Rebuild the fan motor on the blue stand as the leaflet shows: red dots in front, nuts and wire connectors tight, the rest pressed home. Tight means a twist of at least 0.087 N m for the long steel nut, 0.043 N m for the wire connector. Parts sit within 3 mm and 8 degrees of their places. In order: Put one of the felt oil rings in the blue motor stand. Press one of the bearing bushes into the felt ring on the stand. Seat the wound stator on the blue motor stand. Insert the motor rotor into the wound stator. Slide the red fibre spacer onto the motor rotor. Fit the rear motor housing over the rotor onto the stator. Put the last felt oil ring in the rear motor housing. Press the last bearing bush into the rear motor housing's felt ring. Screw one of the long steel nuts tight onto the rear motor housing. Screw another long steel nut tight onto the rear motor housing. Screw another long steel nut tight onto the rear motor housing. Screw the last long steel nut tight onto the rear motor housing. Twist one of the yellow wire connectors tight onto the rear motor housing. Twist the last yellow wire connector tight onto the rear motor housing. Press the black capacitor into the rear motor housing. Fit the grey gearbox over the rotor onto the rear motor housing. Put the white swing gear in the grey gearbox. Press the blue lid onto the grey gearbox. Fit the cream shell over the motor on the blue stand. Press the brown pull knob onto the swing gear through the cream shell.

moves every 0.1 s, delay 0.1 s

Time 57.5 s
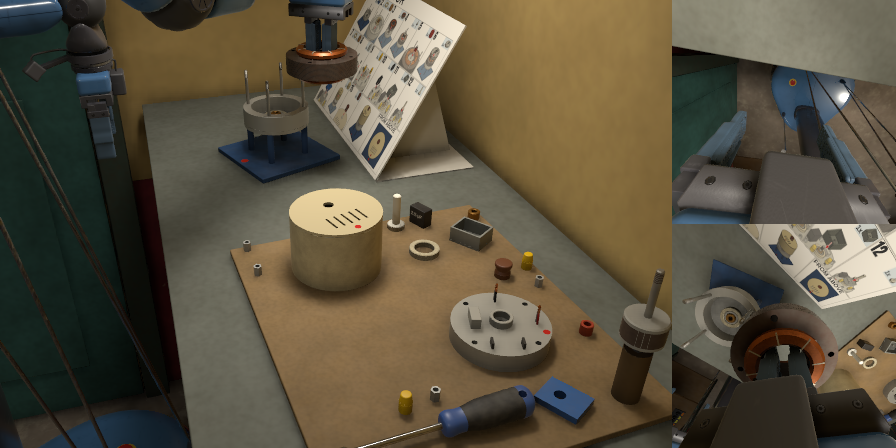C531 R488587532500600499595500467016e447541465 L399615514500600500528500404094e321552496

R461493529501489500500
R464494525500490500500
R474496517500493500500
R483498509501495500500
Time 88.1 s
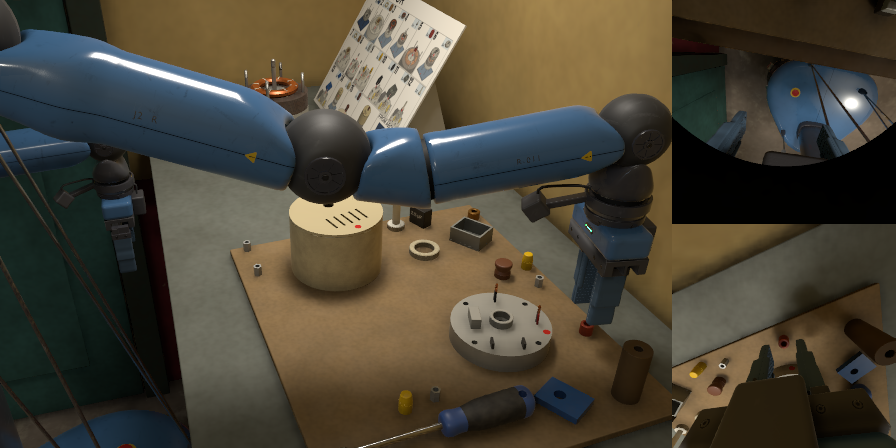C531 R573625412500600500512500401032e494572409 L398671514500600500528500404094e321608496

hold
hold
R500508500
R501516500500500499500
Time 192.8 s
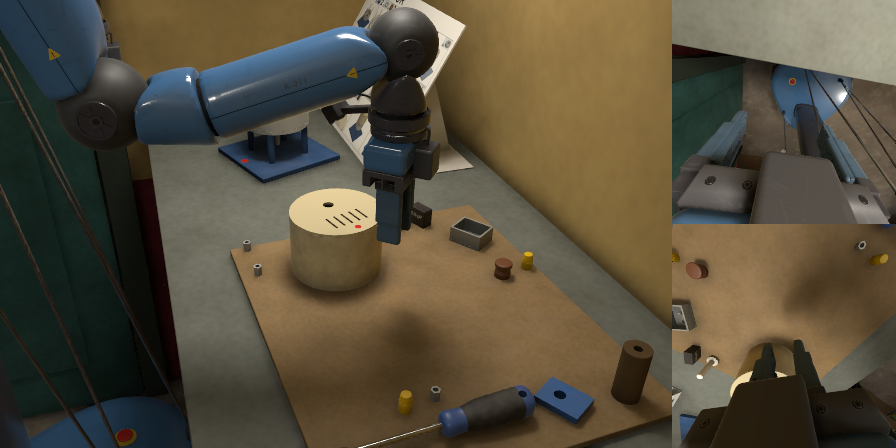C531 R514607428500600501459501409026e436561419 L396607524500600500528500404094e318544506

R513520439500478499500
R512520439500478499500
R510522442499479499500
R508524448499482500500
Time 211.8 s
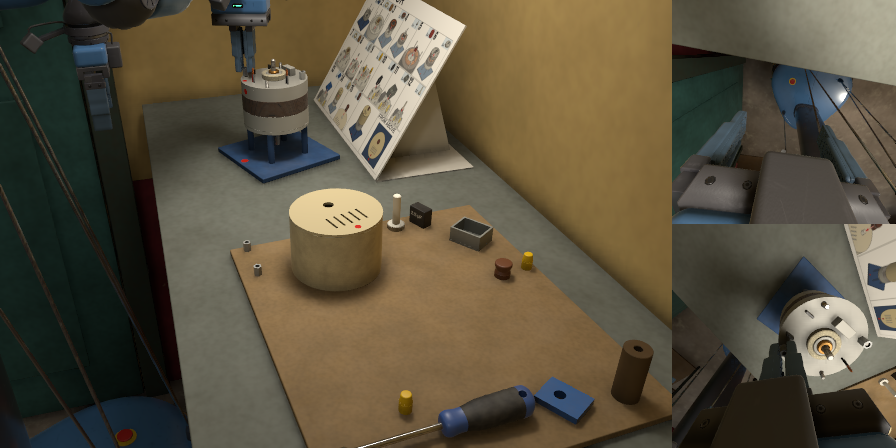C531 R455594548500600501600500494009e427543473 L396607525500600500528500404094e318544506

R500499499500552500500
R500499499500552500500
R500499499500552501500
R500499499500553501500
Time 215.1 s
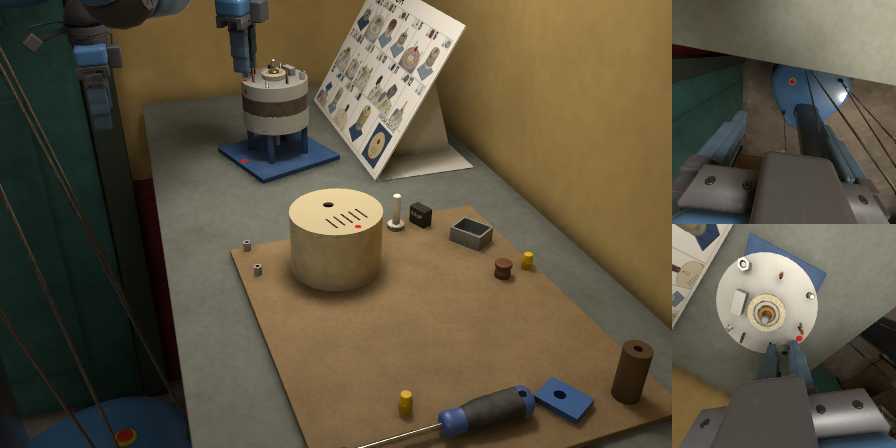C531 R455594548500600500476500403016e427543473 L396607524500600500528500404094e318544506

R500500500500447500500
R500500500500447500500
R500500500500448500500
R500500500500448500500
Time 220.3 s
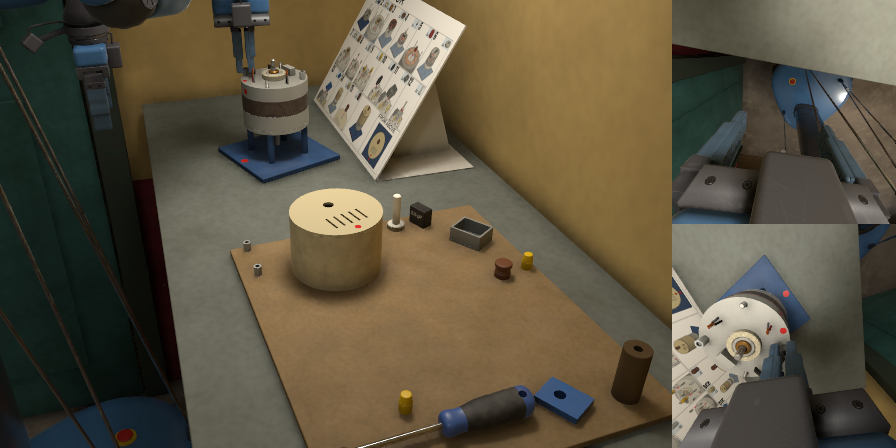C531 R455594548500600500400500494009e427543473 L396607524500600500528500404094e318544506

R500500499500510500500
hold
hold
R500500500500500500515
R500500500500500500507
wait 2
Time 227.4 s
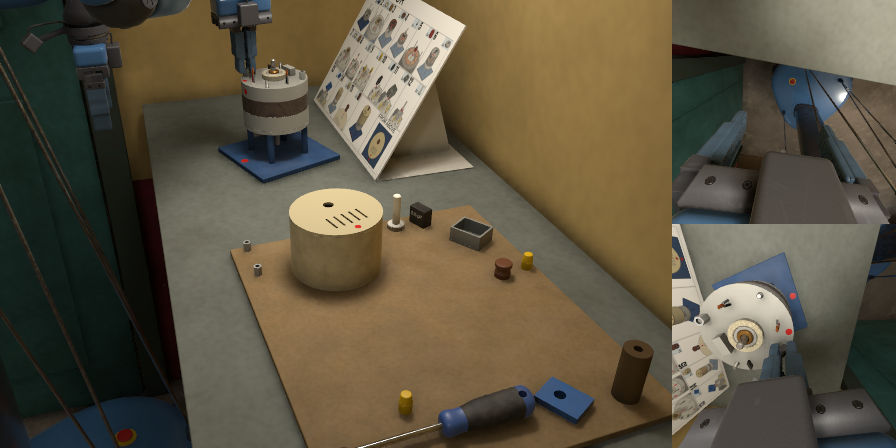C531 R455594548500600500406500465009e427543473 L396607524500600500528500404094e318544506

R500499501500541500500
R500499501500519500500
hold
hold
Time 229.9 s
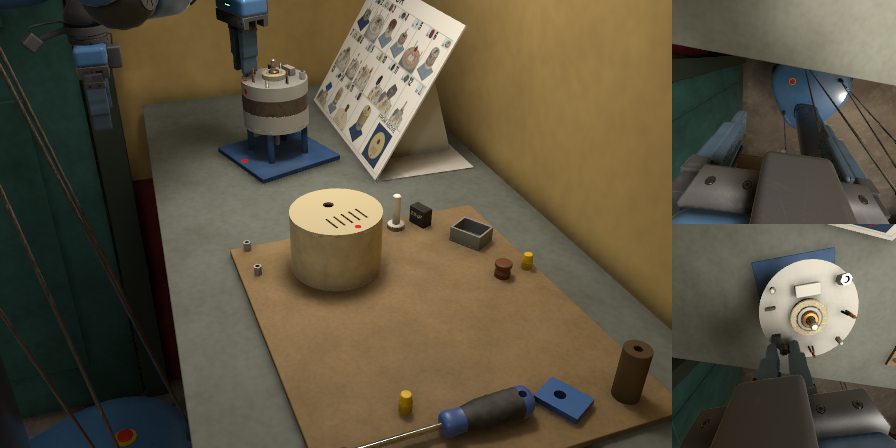C531 R455594548500600501569500428016e427543473 L396607524500600500528500404094e318544506

R500500500500448500500
R500500500500448500500
R499500500500448500500
R500499500500447500500
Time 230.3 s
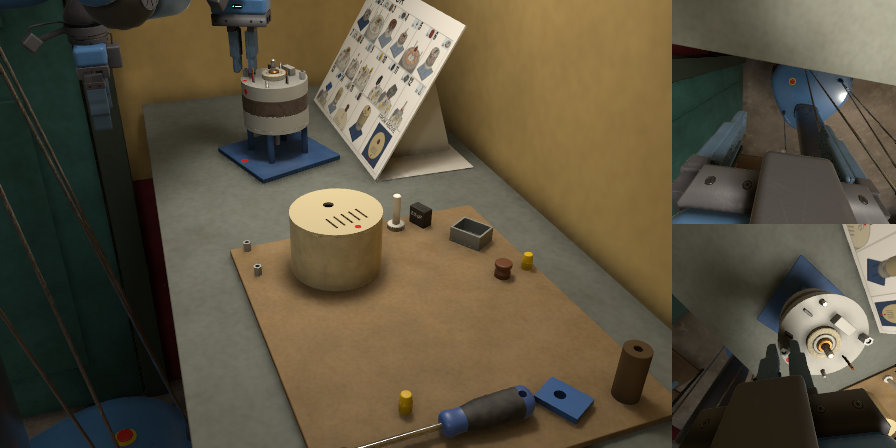C531 R455594548499600500600501500016e427543473 L396607524500600500528500404094e318544506

R500499500500447500500
R500499500500448499500
R500500500500448499500
R499500500500447500500
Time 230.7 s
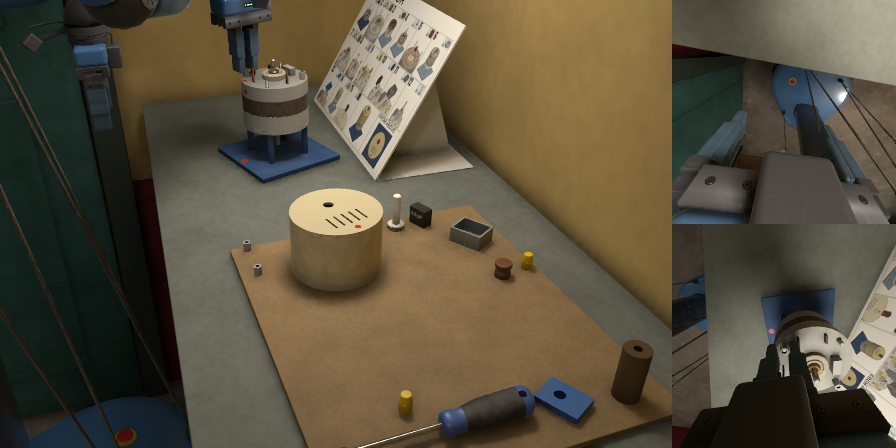C531 R455594548500600500570500572016e427543473 L396607524500600500528500404094e318544506

R500500500500447500500
R500500500500448500500
R500500500500448500500
R500500499500451500500
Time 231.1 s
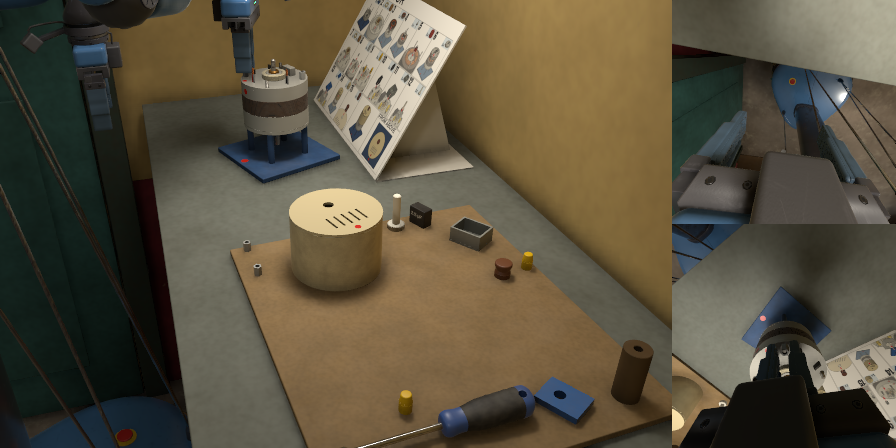C531 R455594548500600500506500600016e427543473 L396607524500600500528500404094e318544506

R500500499500470500500
R500500500501490500500
hold
R500500500500500500484
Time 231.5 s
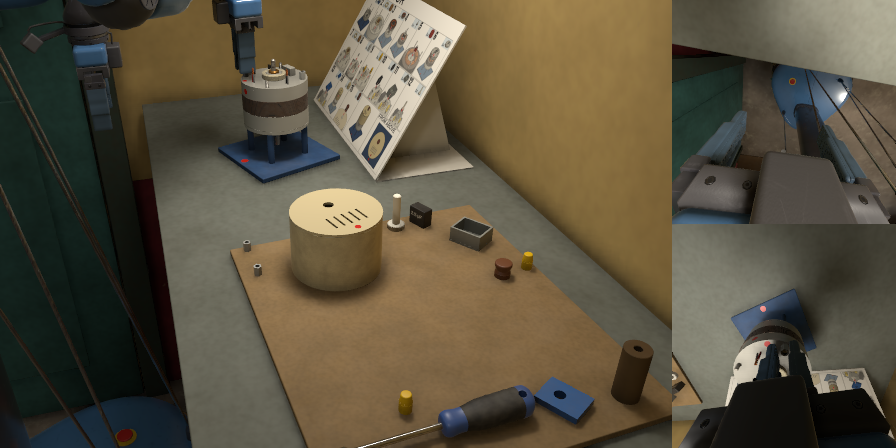C531 R455594548500600500460499592016e427543473 L396607524500600500528500404094e318544506

hold
hold
hold
hold
hold
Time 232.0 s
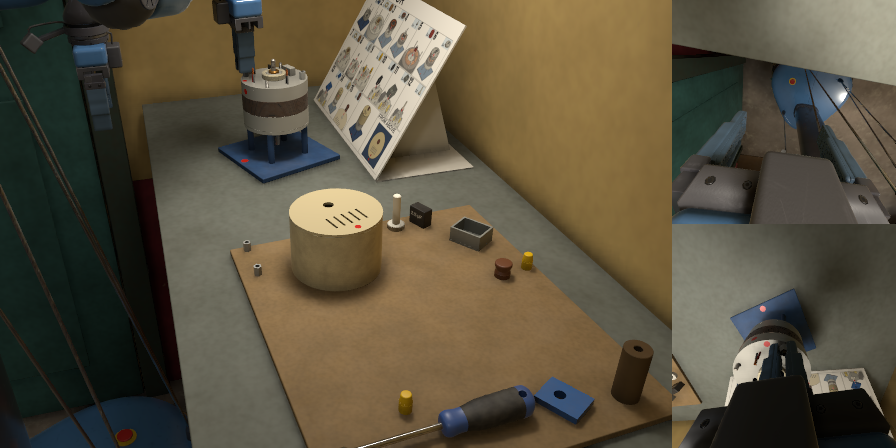C531 R455594548500600500460499592009e427543473 L396607524500600500528500404094e318544506

R500499499500503500500
R500499499500521500500
R500499500499540500500
R500499499499548500500
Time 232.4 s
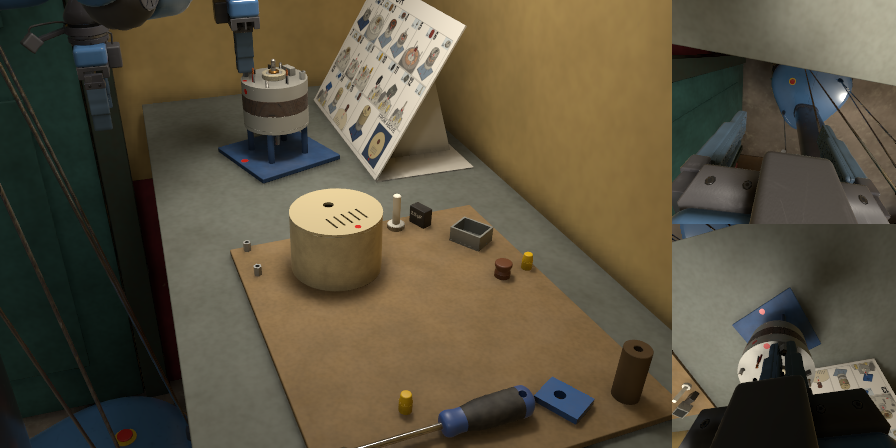C531 R455594548500600500482500598009e427543473 L396607525500600500528500404094e318544506

R500499499500549500500
R500499499500549500500
R500499499500549500500
R500499499500549500500
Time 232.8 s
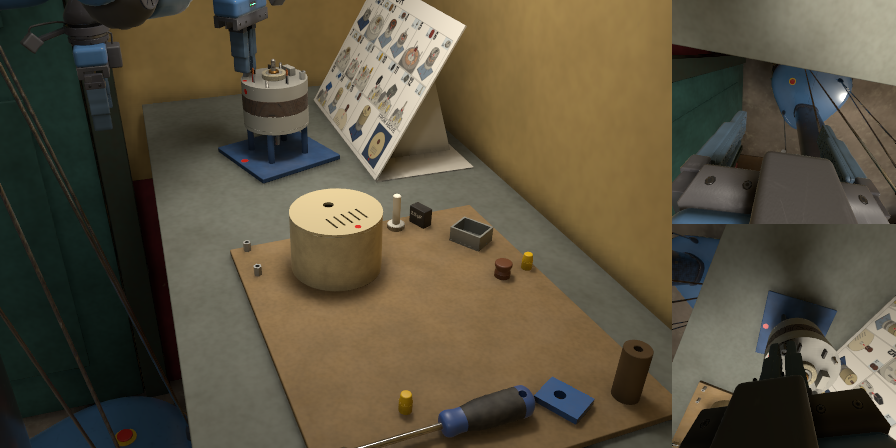C531 R455594548500600500546500589009e427543473 L396607525500600500528500404094e318544506

R500499499500550500500
R500499499500550500500
R500499499500549501500
R500499499500549501500
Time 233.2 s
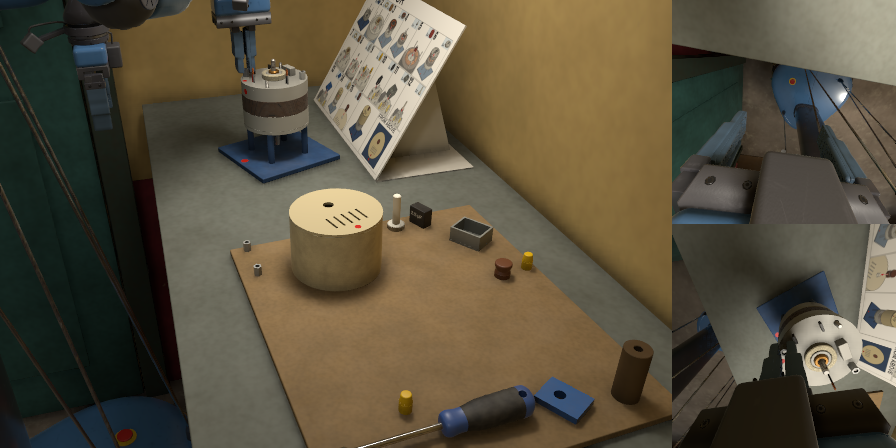C531 R455594548500600500597500524009e427543473 L396607525500600500528500404094e318544506

R500499499500549500500
R500499499499549500500
R500499499499549500500
R500499499500550500500
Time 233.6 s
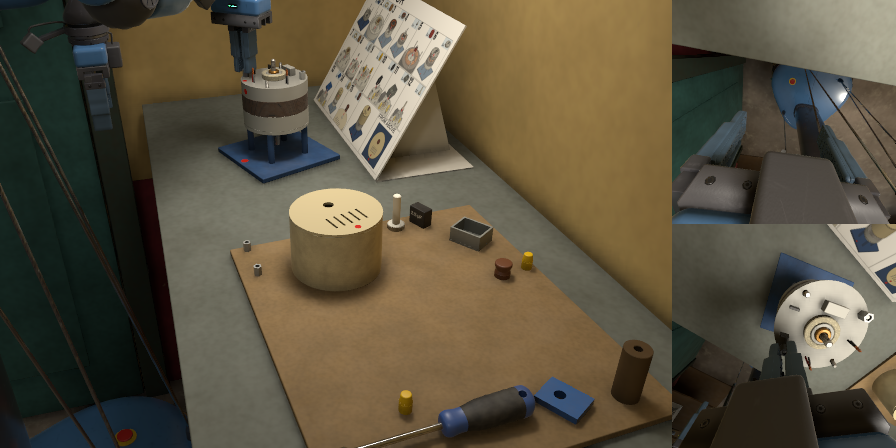C531 R455594548500600500587500451009e427543473 L396607525500600500528500404094e318544506

R500499499500550500500
R499499499500549500500
R499499499500549500500
R499499499500549500500
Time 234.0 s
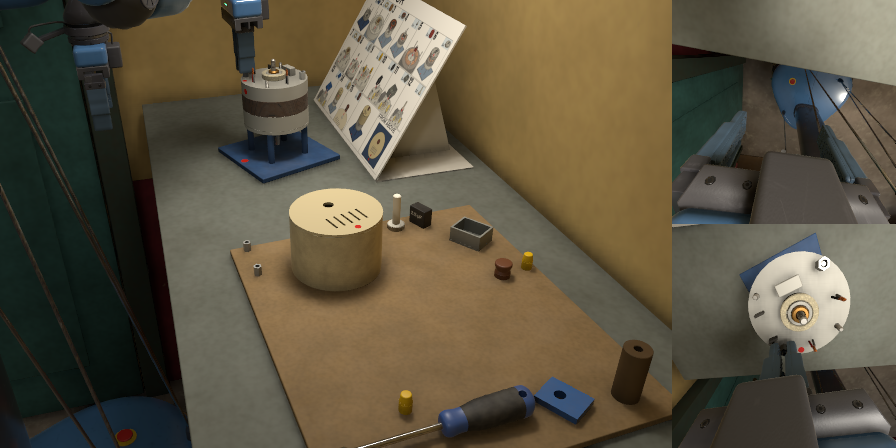C531 R455594548500600500529500404009e427543473 L396607525500600500528500404094e318544506

R499499500500549501500
R499499500500549501500
R499499500500546500500
R499499500500529500500
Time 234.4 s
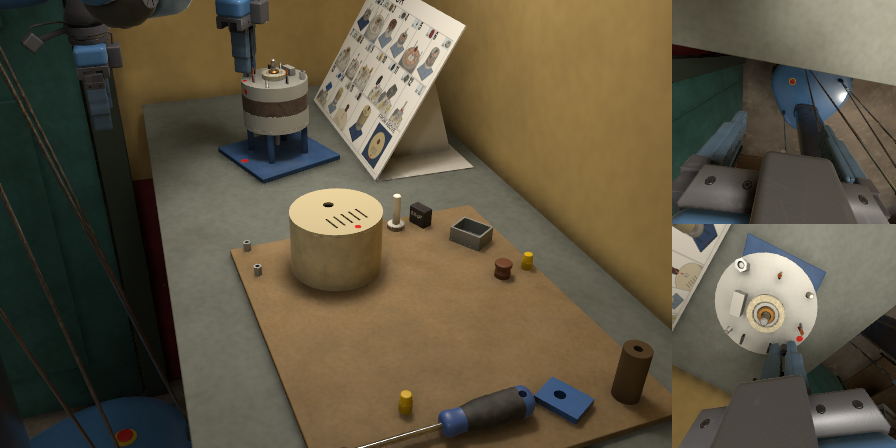C531 R455594548500600500457500410009e427543473 L396607524500600500528500404094e318544506

R499499500500511500500
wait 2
R500499500500500500514
R500499500500500500507
hold
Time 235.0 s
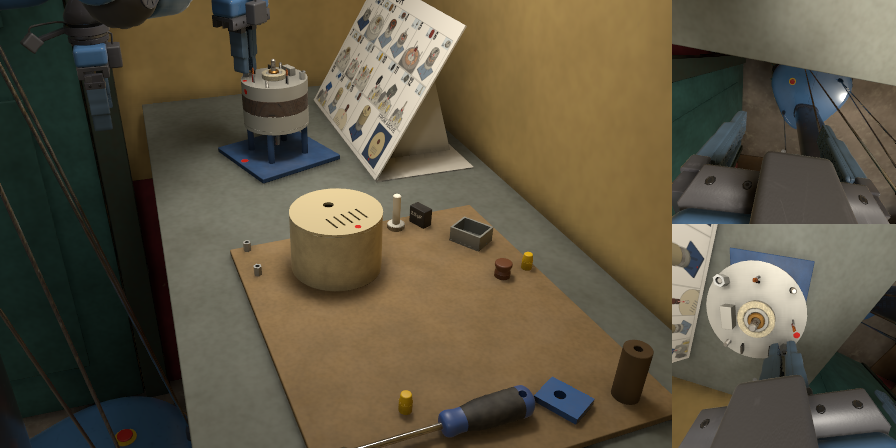C531 R455594548500600500442500418009e427543473 L396607524500600500528500404094e318544506

hold
hold
hold
hold
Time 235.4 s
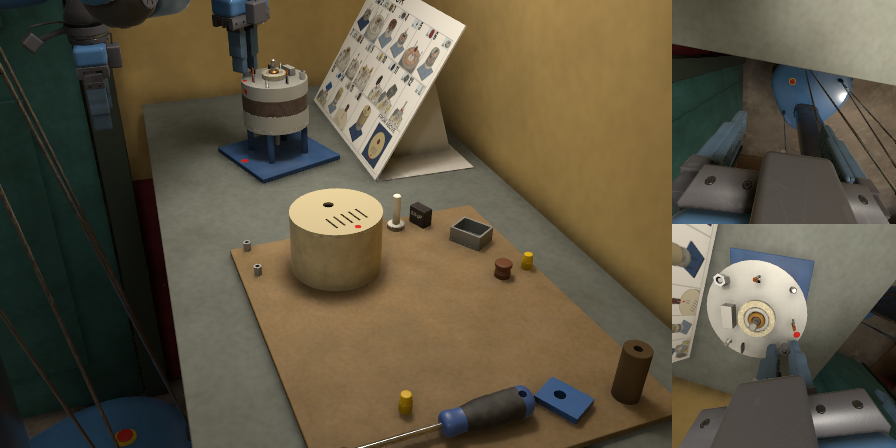C531 R455594548500600500442500418016e427543473 L396607524500600500528500404094e318544506

hold
R500491496500499500500
R501483490500497500510
R506481474500492500500
R510483456501486500500
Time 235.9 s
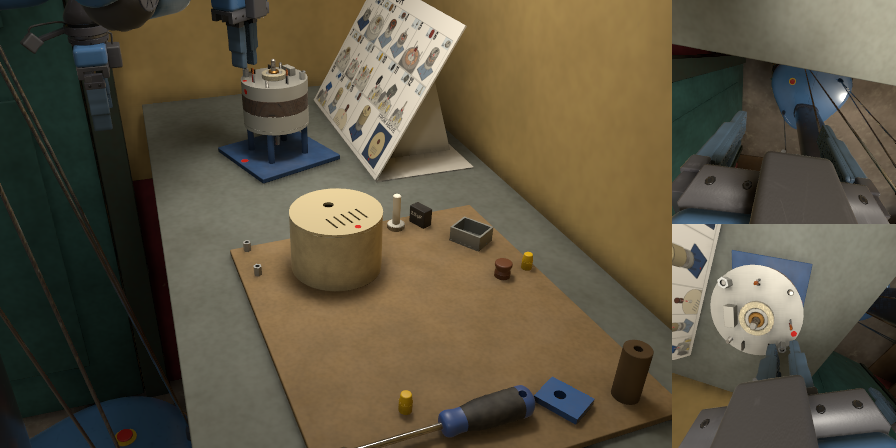C531 R455590546500600500444500417016e427544472 L396607525500600500528500404094e318544506

R511492444503483498500
R510503438505481496500
R509510436504480496500
R508513437502480496500
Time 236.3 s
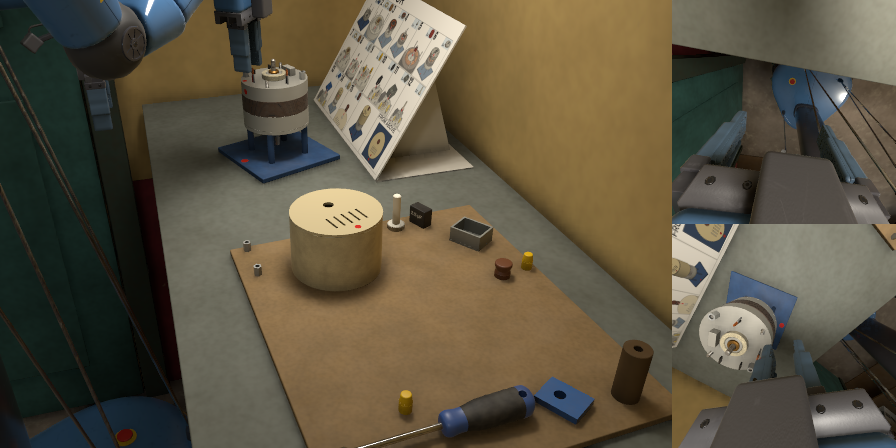C531 R460587523503600506466506406026e425556453 L396607524500600500528500404094e318544506

R508516437499480497500
R509518437496481498500
R509520438495481500500
R507522438494480502500
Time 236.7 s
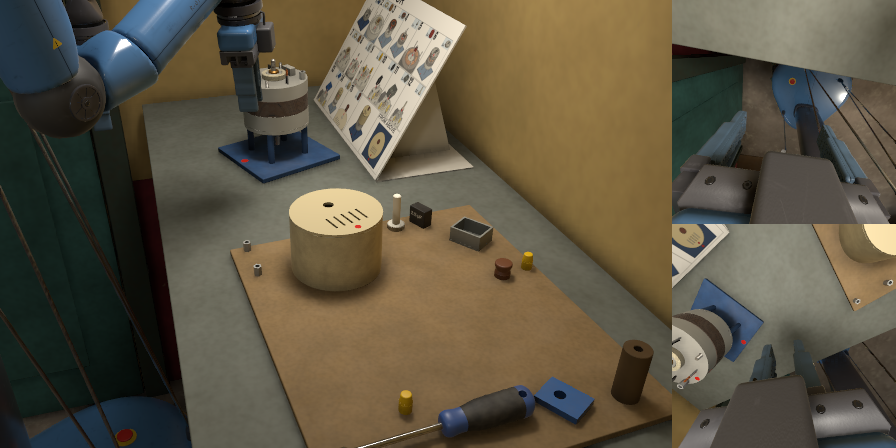C531 R463592499505600508492508401026e417564432 L396607524500600500528500404094e318544506

R506525439495480502500
R505528440496481502500
R504530441497482501500
R503532444498482500500
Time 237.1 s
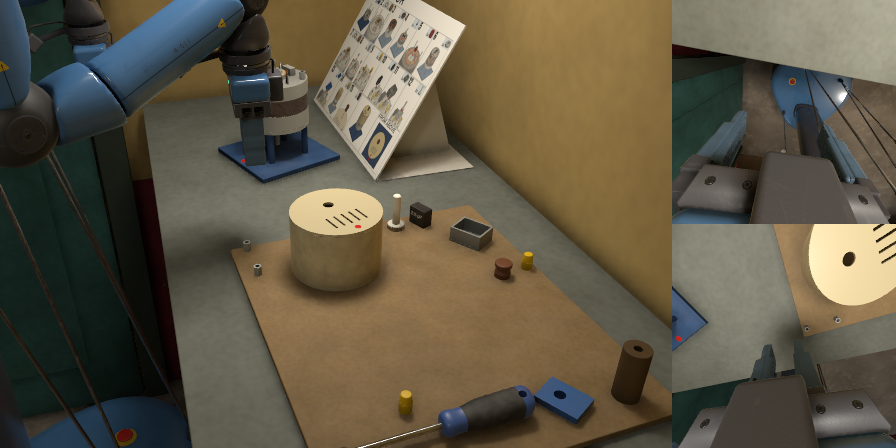C531 R467602472501600502521502402026e408566418 L396607524500600500528500404094e318544506

R503536450499484500500
R504537458499486499500
R502532474499491499500
R500524488499496499500
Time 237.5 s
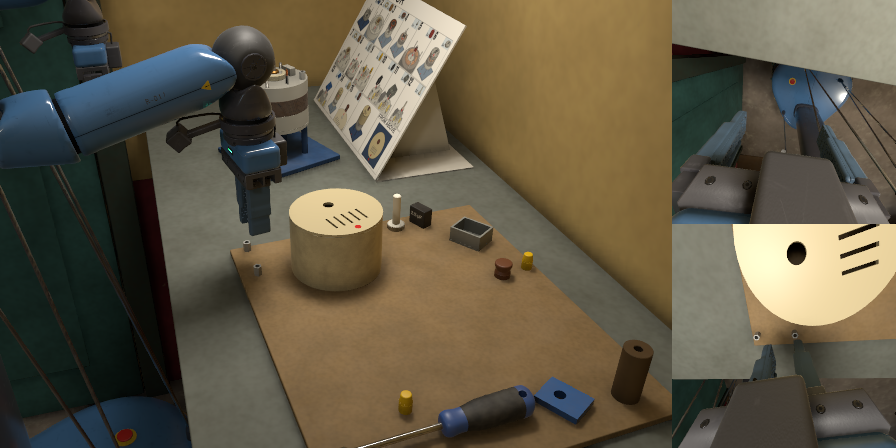C531 R469619447500600501548501412026e397566412 L396607524500600500528500404094e318544506

R500513496
hold
R500500500500500500500
hold
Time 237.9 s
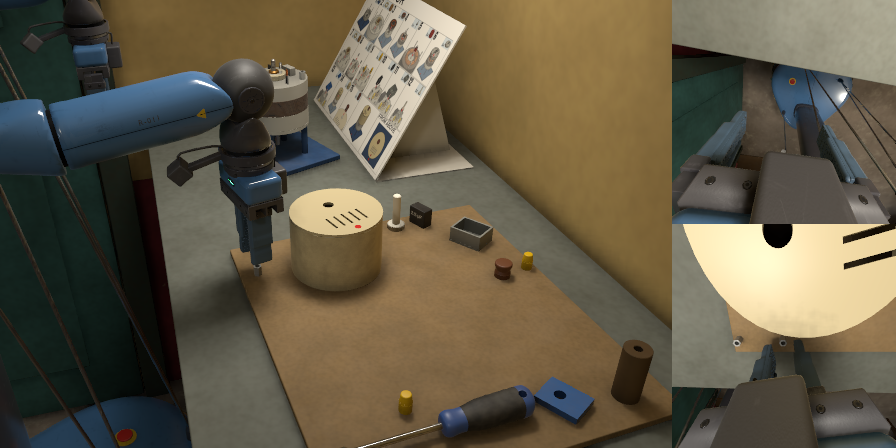C531 R469625444500600500551500414026e396566412 L396607524500600500528500404094e318544506

R500502500500499500500
R500509501500494500500
R500515502500489500500
R500514501500492500500
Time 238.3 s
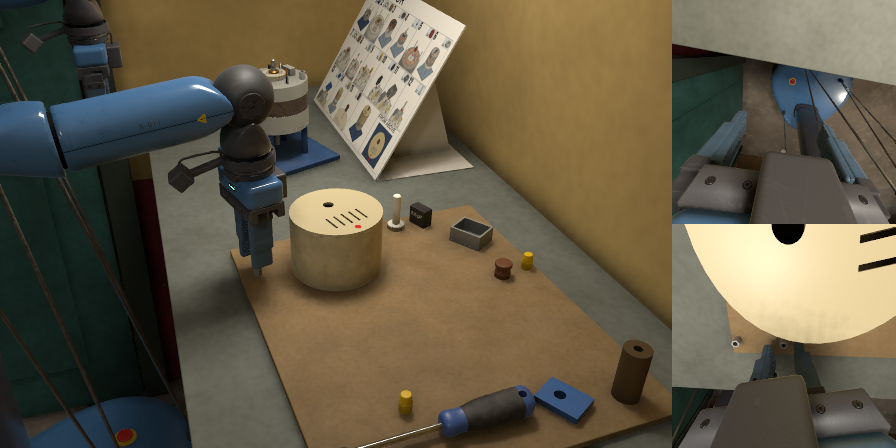C531 R469628445500600500556500417026e396566412 L396607524500600500528500404094e318544506

R500509501500497500474
R500505501
R500502500
hold
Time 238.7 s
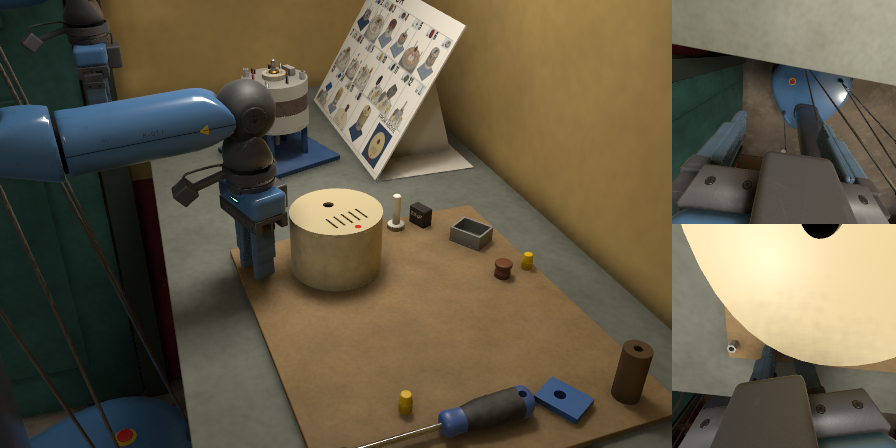C531 R469632445500600500560500420026e396566412 L396607524500600500528500404094e318544506

hold
hold
hold
hold
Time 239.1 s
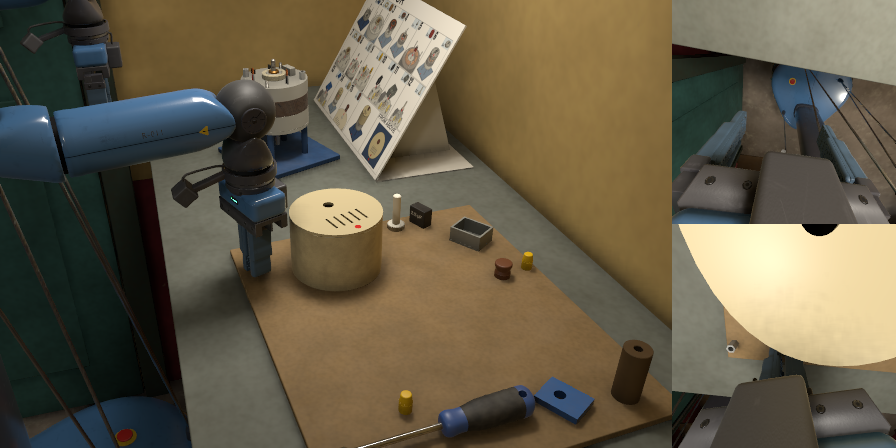C531 R469632445500600500560500420009e396566412 L396607524500600500528500404094e318544506

hold
R500490500
R500479500
R500468500
R501459501500499500500
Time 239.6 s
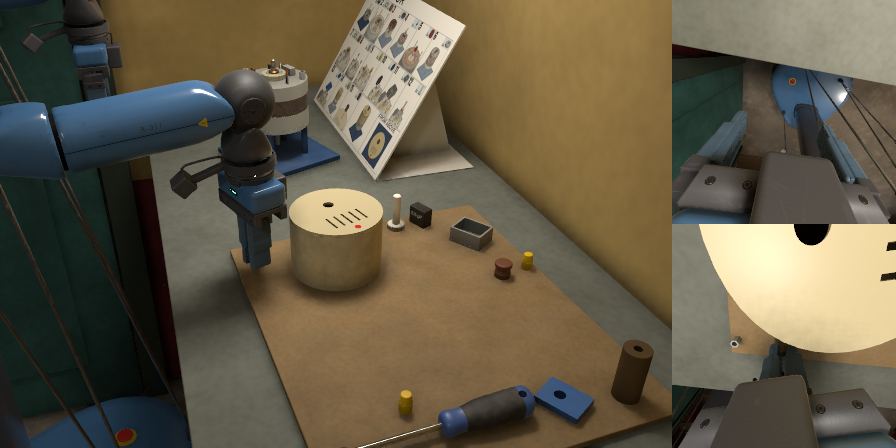C531 R469627445500600500560500420009e396566412 L396607524500600500528500404094e318544506

R505457508500492500500
R510461517499484501500
R516468528499474501500
R520475536500466500500
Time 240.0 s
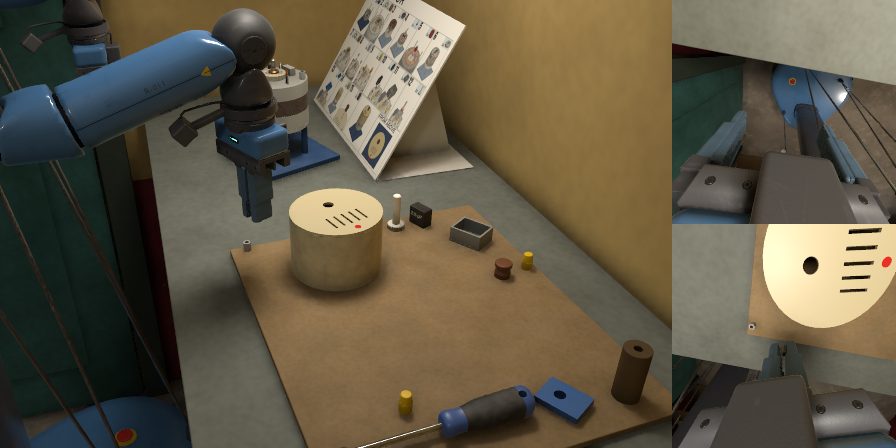C531 R471610448500600500570500428009e401566414 L396607524500600500528500404094e318544506

R521481540501463499500
R518484541501463499500
R515485542501463498500
R513486543502463498500
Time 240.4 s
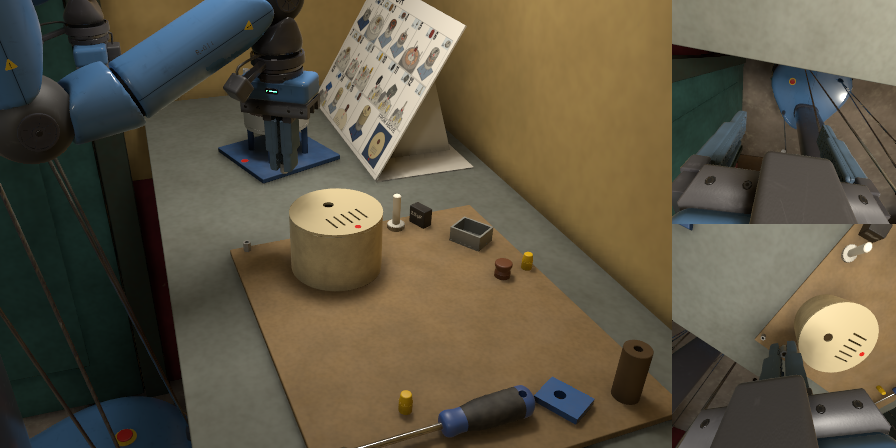C531 R479600466501600500597499475009e415566423 L396607524500600500528500404094e318544506

R511487545501462498500
R510487546501462498500
R507487547500463499500
R504488547499463500500
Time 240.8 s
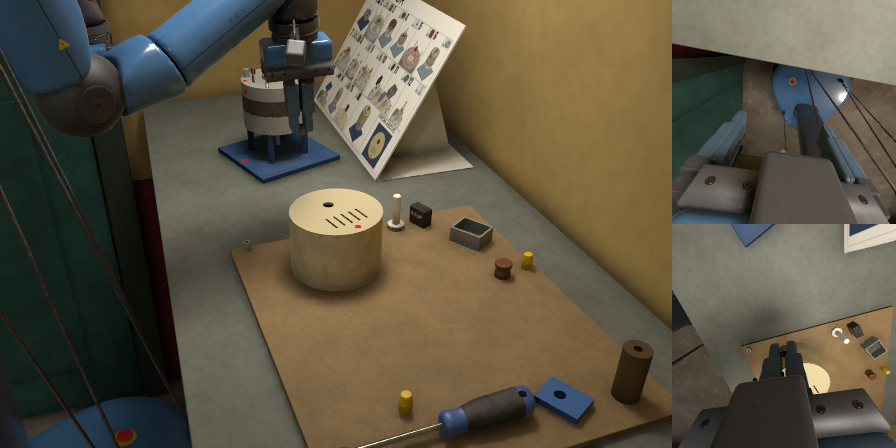C531 R484595485503600502595497532009e426562434 L396607524500600500528500404094e318544506

R503488547499463501500
R502489546499463501500
R500489546499462501500
R498490547499462501500
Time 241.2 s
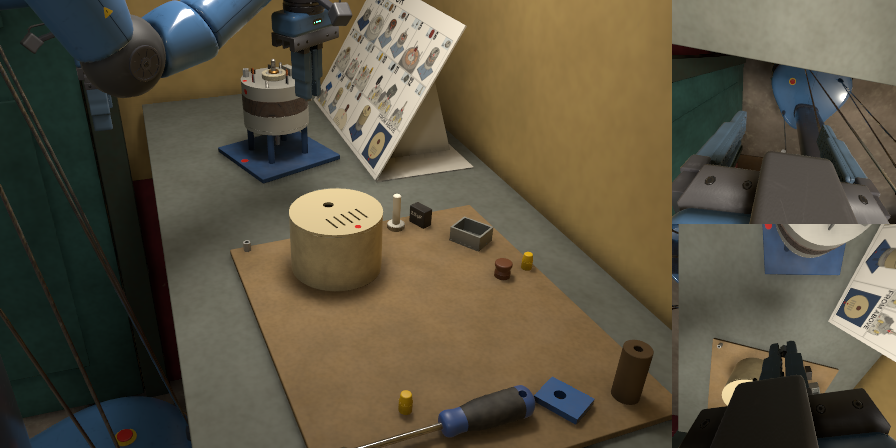C531 R485590507501600501562499579009e435555449 L396607524500600500528500404094e318544506

R495490548500463500500
R492491547500463500500
R489492546501463500500
R487492546501463500500
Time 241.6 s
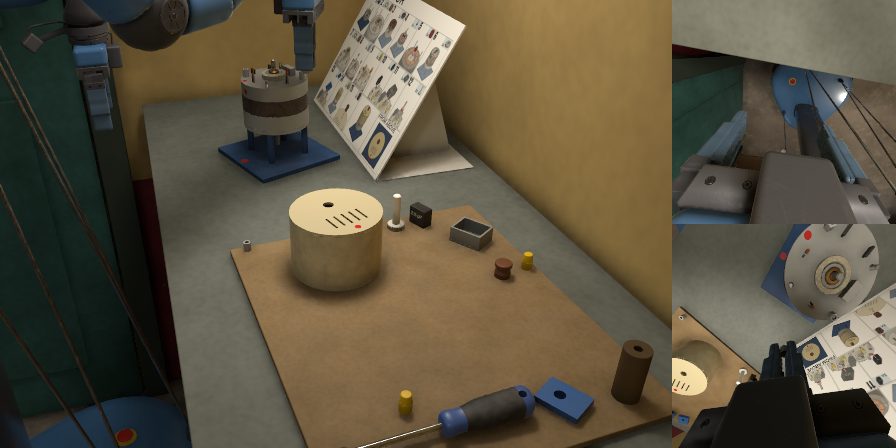C531 R483586525499600499516501599009e439546464 L396607524500600500528500404094e318544506

R485494545501463500500
R483497543501463500500
R482504540501464500500
R482510536501467500500
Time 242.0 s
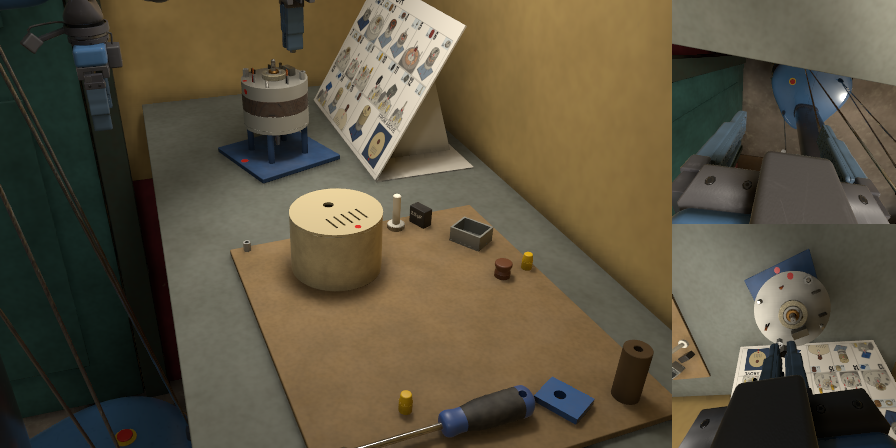C531 R476583547499600499453500588009e439534478 L396607524500600500528500404094e318544506

R486515525501477500500
R492516513501488499500
R497510505501495499500
R500503501
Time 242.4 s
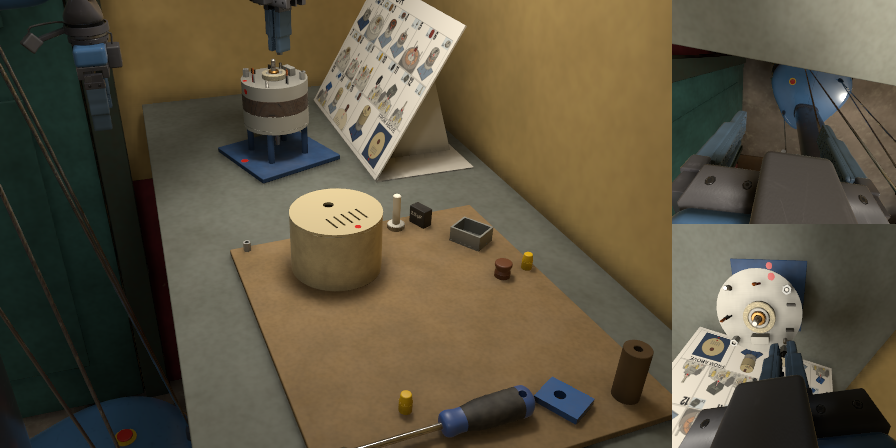C531 R469589559500600499424500565009e437525486 L396607525500600500528500404094e318544506

hold
hold
hold
R501501500
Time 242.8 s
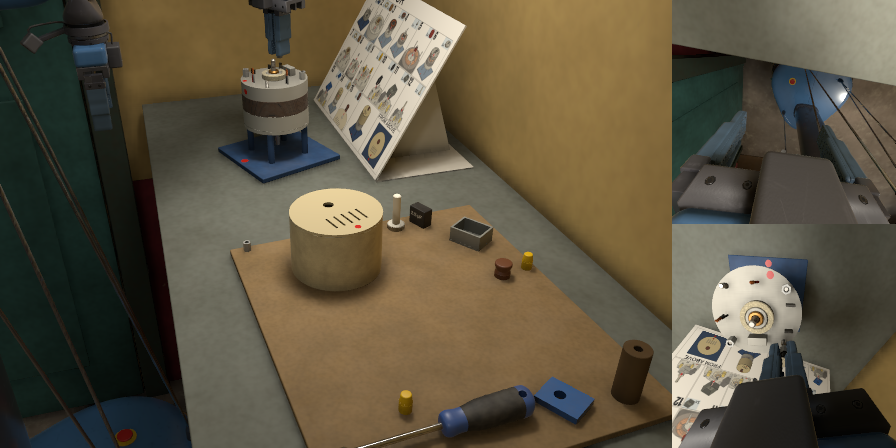C531 R470590559500600500423500564009e437524486 L396607524500600500528500404094e318544506

R501502499500500501500
R501503499
R501505499
R500506499
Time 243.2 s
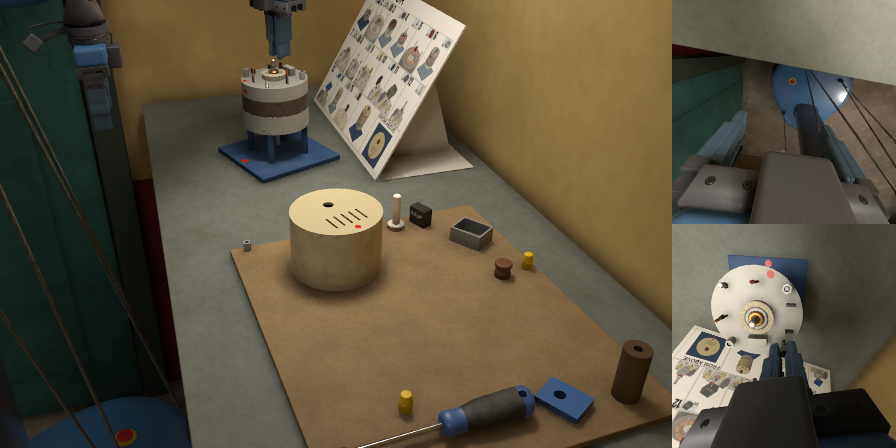C531 R470591559499600500423500564009e438524486 L396607524500600500528500404094e318544506

R500505500
R500505500
R500505500
R500503500
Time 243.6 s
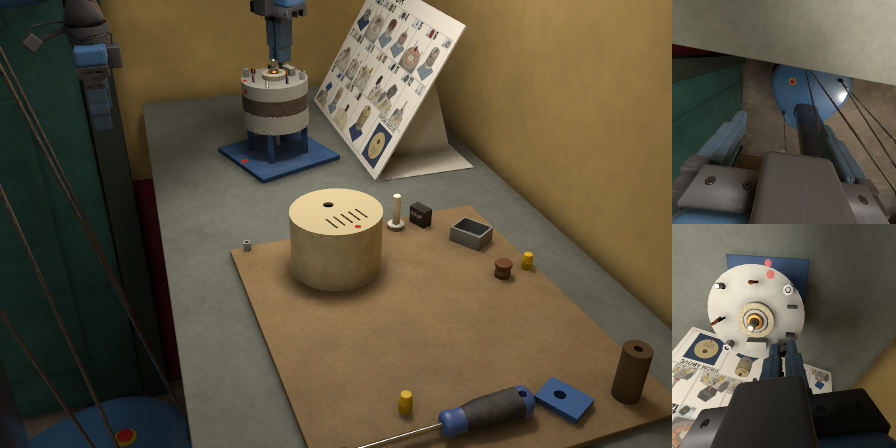C531 R470593559499600500423500564009e438523487 L396607524500600500528500404094e318544506

hold
hold
R500500501500523500500
R500500500500546500500
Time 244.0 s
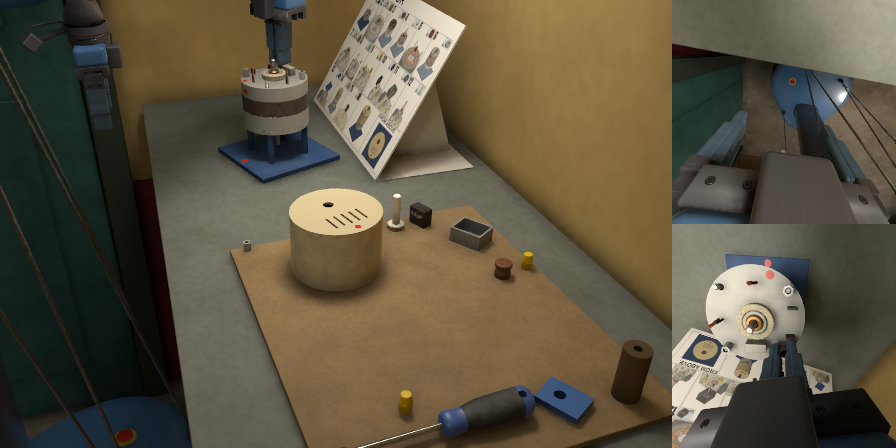C531 R470594559499600500423500564009e438523487 L396607524500600500528500404094e318544506

R501500500500553500500
R501500500500553500500
R501500500500554500500
R501500500500554500500
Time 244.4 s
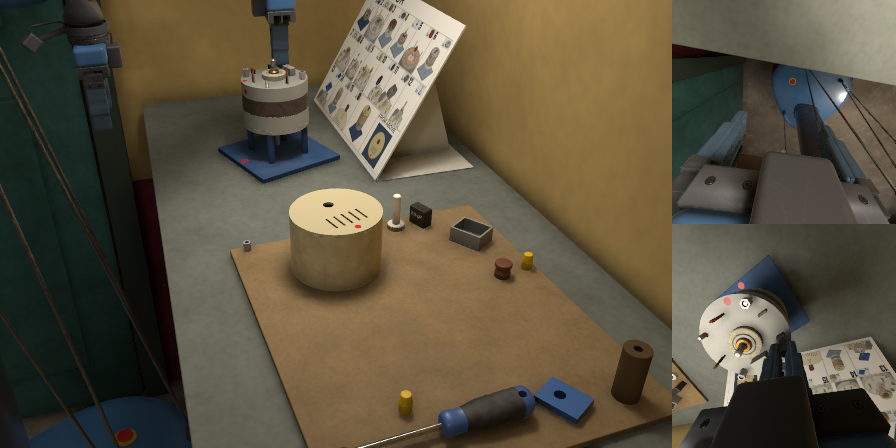C531 R470594559499600500488500599009e438523487 L396607524500600500528500404094e318544506

R501500500499554500500
R501500500499554500500
R501500500500553500500
R501500500500553500500
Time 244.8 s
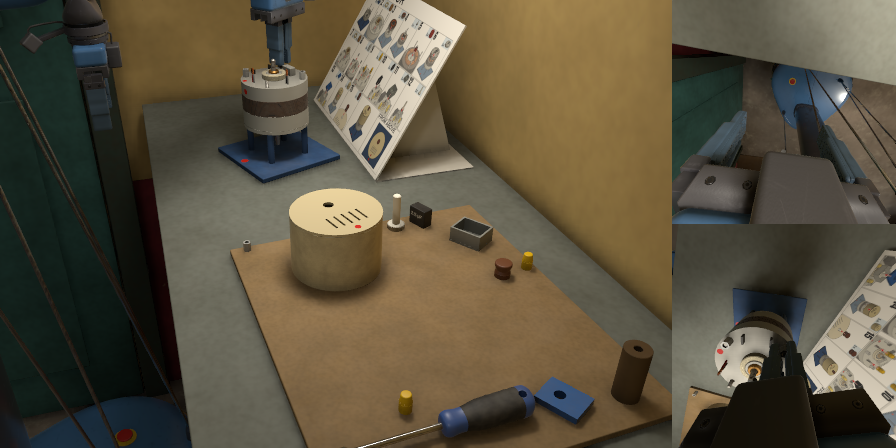C531 R470594559499600500565501576009e438523487 L396607524500600500528500404094e318544506

R501500500499554500500
R500500501499554500500
R500500501500554500500
R500500501500553500500
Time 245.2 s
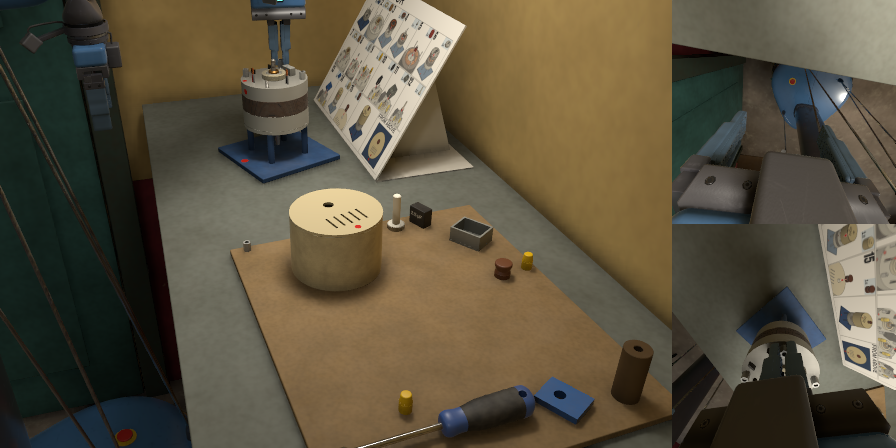C531 R470594559499600500600501503009e438523487 L396607524500600500528500404094e318544506

R500500501500553500500
R500500501500554500500
R500500501500554500500
R500500501500553500500
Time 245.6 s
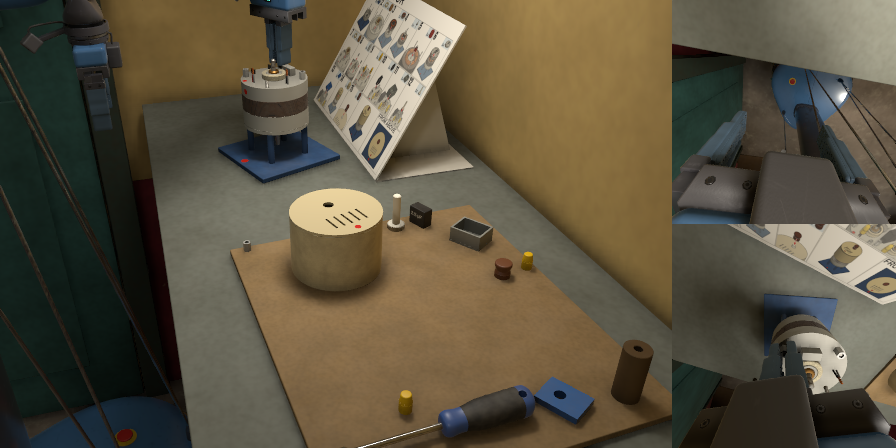C531 R470594559500600500571500429009e438523487 L396607524500600500528500404094e318544506

R500500500500553500500
R501500500500554500500
R501500501500554500500
R501500501500554500500
